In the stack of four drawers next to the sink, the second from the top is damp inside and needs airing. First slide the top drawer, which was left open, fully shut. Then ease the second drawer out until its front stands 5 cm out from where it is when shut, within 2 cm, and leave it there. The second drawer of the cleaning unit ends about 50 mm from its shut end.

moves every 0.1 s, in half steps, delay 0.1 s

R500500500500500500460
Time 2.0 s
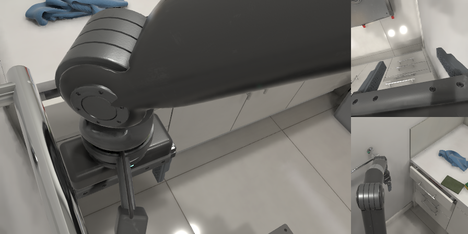C551 R495594295500600500412500452110e581485279

R501508508503500502460
R500520523506498505460
R502540547513496510500
R504560568520494517500
R506574582522496527460
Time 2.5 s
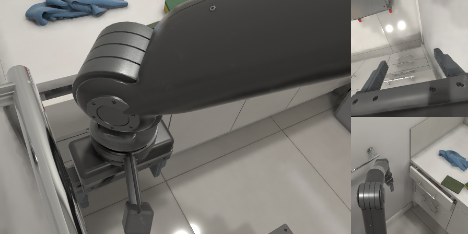C551 R496600301495600506413499450096e580485280

R504578588520498533460
R502578590517502538463
R500574586513506540500
R500566576508512539500
R499558567504518538500
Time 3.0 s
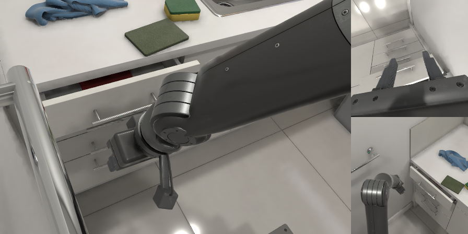C551 R496619322467592520415481450051e576487284

R499550557499522537500
R499544554498524536500
R500538550495526534500
R500536543494528531500
R501532541494530531500
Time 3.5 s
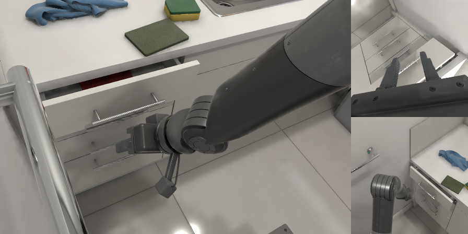C551 R496630336446580527417455468046e567493294

R502530537495532529500
R502526537495532529500
R502524534495532526500
R503522532495532526500
R501520528495532526500
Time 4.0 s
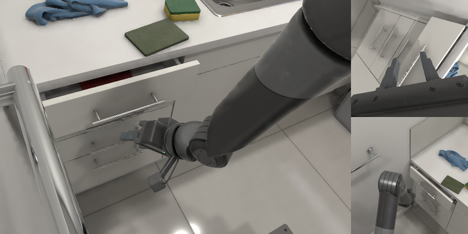C551 R496637345438567540425435492046e558502302

R504518528496534525500
R504518528498534526500
R503516525498534526500
R503516525499534524500
R502512524499534524500
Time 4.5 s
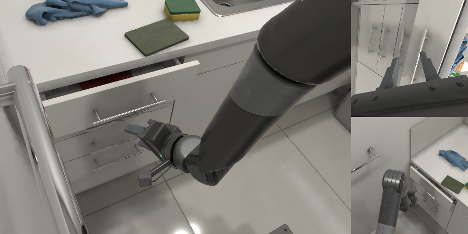C551 R497642352438555556442420514046e550511307

R503514522501532526500
R504512521501532526500
R504512521502534524500
R505510519502534524500
R505510516502532524500
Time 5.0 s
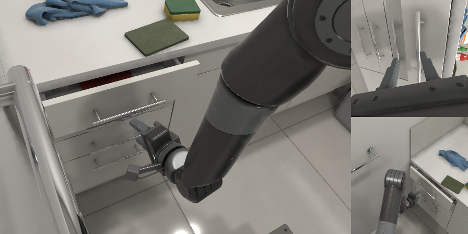C551 R498645358447542574466410527046e542520309

R505506514503526520500
R504504511502518514500e481524495
R504502505501510508500
R500500503502504504500
hold
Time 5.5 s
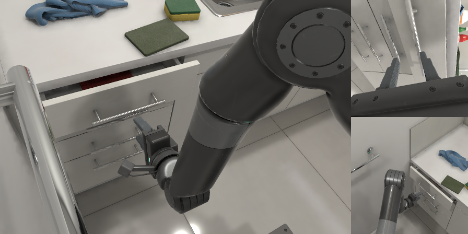C551 R499647360455535582484406530046e537527309

R500500500
hold
R498500503
R491500516
R482498534
R474498551
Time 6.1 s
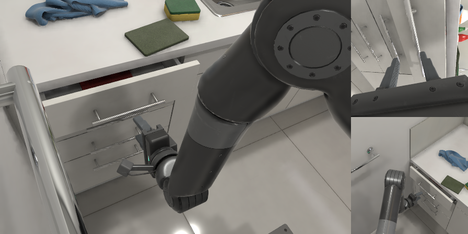C551 R498647361455534583484406530046e537527310

R470498560
R472500557
R475498546
R481498535
R483498532
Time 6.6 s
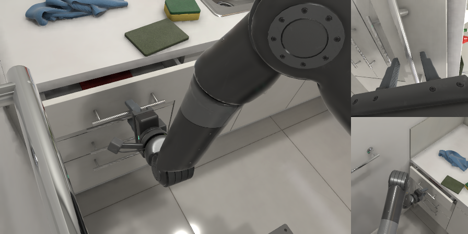C551 R491647374455534583484406530046e538529315

R482500534
R477500540
R470500550
R468498556
R470498553
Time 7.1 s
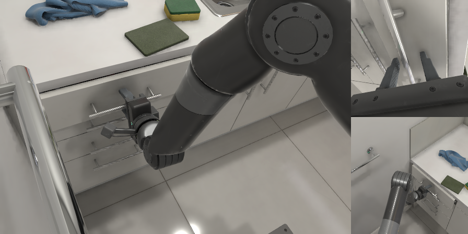C551 R486647384455534583484406530046e539531319

R473498545
R481498535
R485498526
R491500518
R492502514
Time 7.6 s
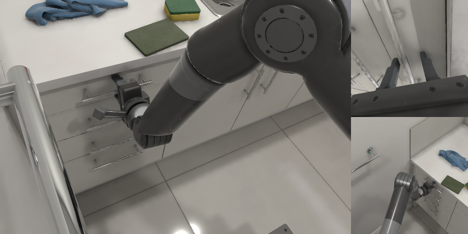C551 R481646394455534583484406530046e540534323

hold
hold
R502500497e498496493
R512498481
R525498454
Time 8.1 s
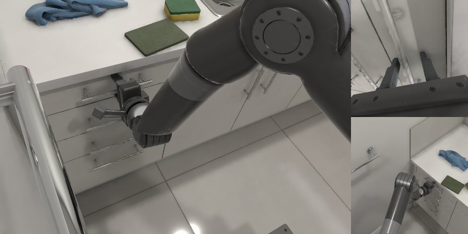C551 R480646395455533583484406529045e539535322

R537502435
R539520429
R533540440
R523564460
R510576483
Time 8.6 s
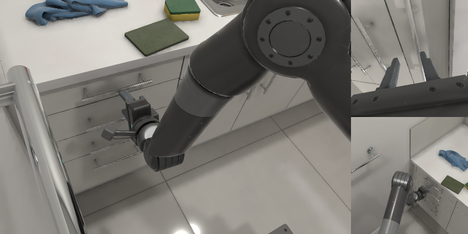C551 R488650381455534582484406530046e538533319

R498584503e468576513
R488584519
R480580530
R477572540
R473558545
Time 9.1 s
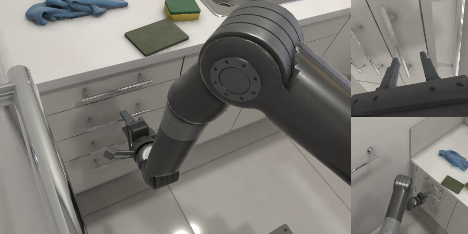C551 R487670382455534583484406530046e531551322

R477542547
R478526539
R484514528
R492508514
hold
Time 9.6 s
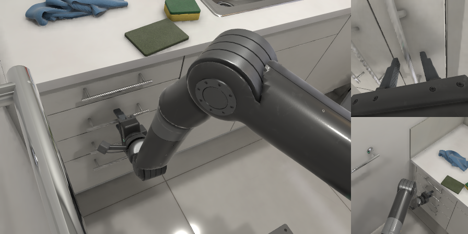C551 R481680392455534583484406530046e530563327

hold
R500498500
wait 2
R500500500500500500460
R500500500500500500460
R500498500500500500460
R500498500
hold
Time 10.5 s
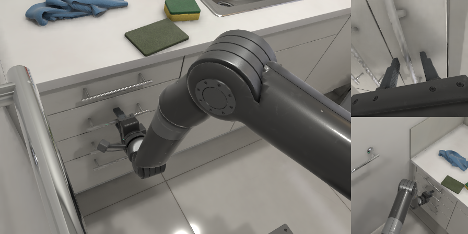C551 R481680393455534583484406530043e531564327

R500500500500500500462
hold
hold
hold
hold
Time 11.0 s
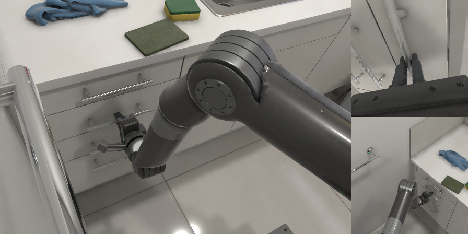C551 R481680393455534583484406530012e531564327

R500498500
R502498494
R507498488
R513498477
R519498469e494492485
R519500465
R521500466
R519500469
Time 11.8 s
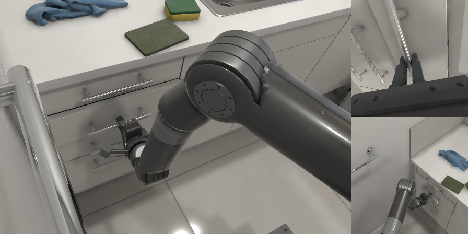C551 R484680388455534583484406530012e530563325

R517500470
R514500478
R510500483
R507500490
hold
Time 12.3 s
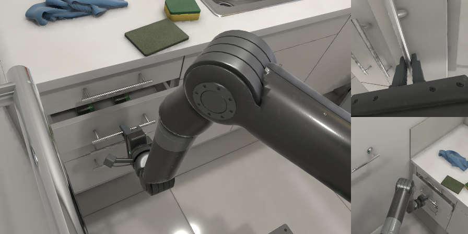C551 R487680382455534583484406530012e529561324

hold
hold
R502500497500500500524
hold
hold
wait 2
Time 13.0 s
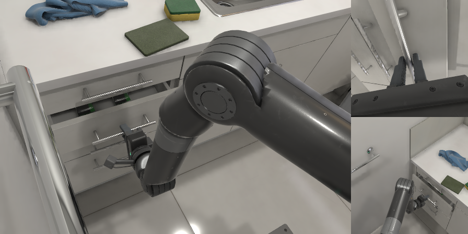C551 R487680381455534583484406530022e529561324

hold
hold
hold
R506498492
R514490475
R525482451500500500540
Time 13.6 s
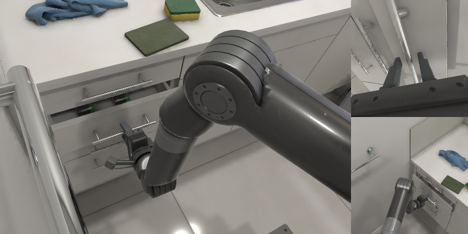C551 R488680380455534583484406530036e529561323

R535474431500500500540
R543470417500500500540e492464464
R547468415500500500540
R541470426500500500540
R531476446500500500540
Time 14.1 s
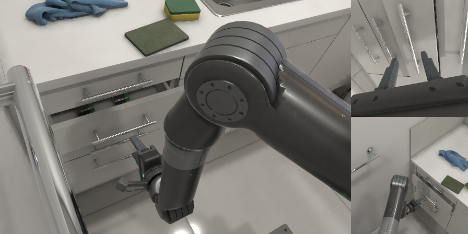C551 R498673362455534582483406530054e527554317

R517484468500502500540
R508492486500502500540
R502498497500500500534
hold
hold
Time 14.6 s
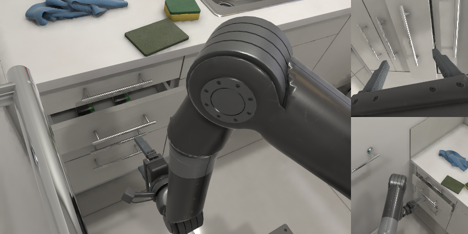C551 R501671356455534582484406530099e527550314

hold
hold
hold
hold
hold
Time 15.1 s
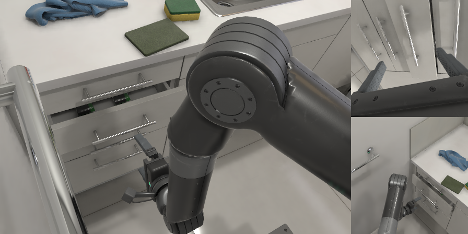C551 R501671356455534582484406530110e527550314

hold
hold
hold
hold
hold
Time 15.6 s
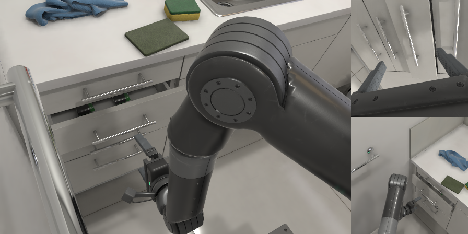C551 R501671356455534582484406530110e527550314

done
